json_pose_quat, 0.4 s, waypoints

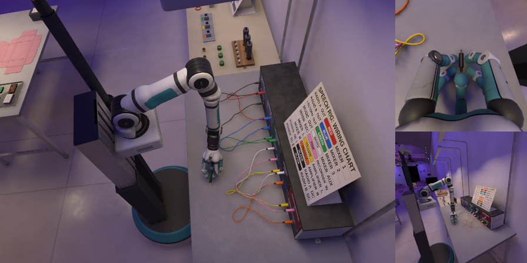R 345 -178 876, -29 -59 -75, -26 81 -53, 27, tips 0 -24 147, 23 -8 147, 11 15 146, 12 -17 93, -18 -6 147. Base. Camera 300 -763 2225, 3 54 -84, 96 -24 -13
{"arm": {"position": [0.345, -0.178, 0.876], "rotation": [0.182, 0.079, -0.933, 0.300], "gripper": 0.027, "thumb": [0.000, -0.024, 0.147], "index": [0.023, -0.008, 0.147], "middle": [0.011, 0.015, 0.146], "ring": [0.012, -0.017, 0.093], "little": [-0.018, -0.006, 0.147]}, "base": [0.000, 0.000, 0.000]}

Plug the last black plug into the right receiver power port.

{"arm": {"position": [0.345, -0.178, 0.863], "rotation": [0.181, 0.080, -0.932, 0.302], "thumb": [0.000, -0.025, 0.147], "little": [-0.017, -0.006, 0.147]}, "base": [0.000, 0.001, 0.000]}
